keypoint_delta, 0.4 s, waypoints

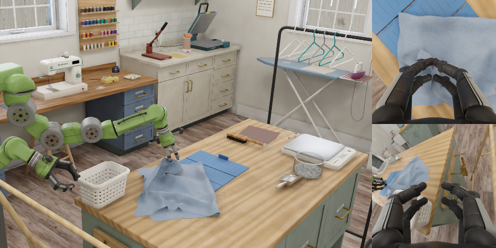R -403 840 1491, 85 53 -1, -31 48 -82, 28, tips 19 -22 146, 18 22 147, -18 22 147, -18 -22 147. L -16 917 1897, 34 94 7, 18 0 -98, 0, tips 18 2 146, 18 -6 147, -18 -11 143, -18 5 142. Camera 1924, 2 36 93, 100 -5 0

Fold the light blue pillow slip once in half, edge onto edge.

R500500500502498503499503496t500500500i500500500m500500500r500500500 L503539504501500501501500501t500468477i500546461m500536477r500466475
